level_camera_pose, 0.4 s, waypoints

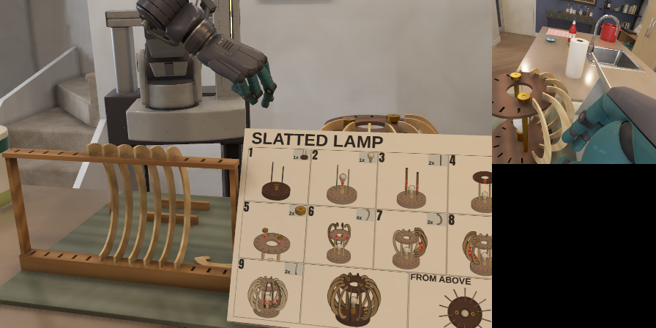R 20 189 980, 31 88 36, 81 -5 -58, 14, tips 15 33 122, 23 62 123, 6 62 123, -9 31 78, -18 32 71. Base. Camera 1412, -1 30 95, 100 3 0
R505547495531588536581495442014t500500500i500500500m500500500r500500500l500500500 B500500500

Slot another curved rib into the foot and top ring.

R491546487515599501588487454014t500502500i500499499m500499500
